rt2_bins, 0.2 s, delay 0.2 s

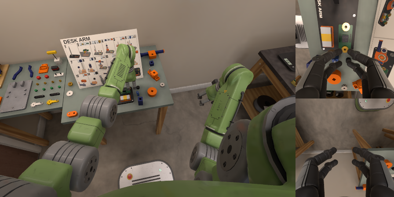R 392 -384 130, 18 -1 -98, 1 100 -1, 39, tips 19 -28 147, 18 28 147, -18 27 147, -18 -27 147. L 602 -9 64, 0 1 -100, 100 2 0, 11, tips 18 13 147, 18 -14 147, -18 -14 147, -18 14 147. Base. Camera 98 -14 781, 48 -9 -87, -19 -98 0

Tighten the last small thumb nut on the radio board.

0 128 128 128 128 128 128 174 128 128 128 128 128 128 128 128 128 128 128 128 132 132 128 129 129 215 255 128 128 129 128 128 129 128 127 129 128 128 129 128 128 128
